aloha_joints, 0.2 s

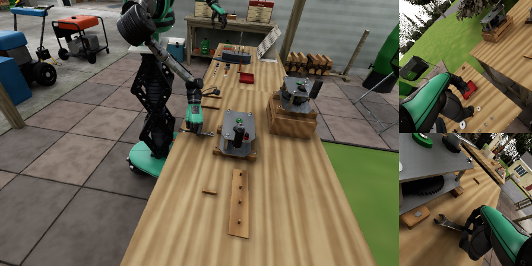R joints -1 85 -51 110 27 -70 141, 245 -509 866, 0 0 -100, 5 -100 0, 1, tips 18 36 105, 18 60 109, 7 45 63, -11 43 56, -22 42 51. L joints -4 147 -11 135 -41 7 171, 381 252 1173, 0 0 -100, -91 42 0, 36, tips 15 -22 124, 24 -72 125, 7 -73 125, -10 -40 66, -21 -39 60. Torso joints 425. Base. Camera 206 -1237 1447, 5 78 -62, 100 -2 5
[-0.075, 2.560, -0.187, 2.354, -0.708, 0.124, 2.983, 0.37, 0.015, -0.022, 0.124, 0.024, -0.072, 0.125, 0.007, -0.073, 0.125, -0.010, -0.040, 0.066, -0.021, -0.039, 0.060, -0.022, 1.491, -0.882, 1.927, 0.479, -1.227, 2.453, 0.01, 0.018, 0.036, 0.105, 0.018, 0.060, 0.109, 0.007, 0.045, 0.063, -0.011, 0.043, 0.056, -0.022, 0.042, 0.051, 0.425, 0.000, 0.000, 0.000]

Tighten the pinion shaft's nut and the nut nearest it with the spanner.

[-0.075, 2.560, -0.188, 2.354, -0.708, 0.124, 2.983, 0.37, 0.015, -0.022, 0.124, 0.024, -0.071, 0.125, 0.006, -0.073, 0.125, -0.010, -0.040, 0.066, -0.021, -0.039, 0.060, -0.022, 1.476, -0.884, 1.913, 0.470, -1.226, 2.451, 0.00, 0.018, 0.040, 0.103, 0.019, 0.055, 0.106, 0.007, 0.045, 0.063, -0.011, 0.043, 0.056, -0.022, 0.042, 0.051, 0.425, 0.000, 0.000, 0.000]
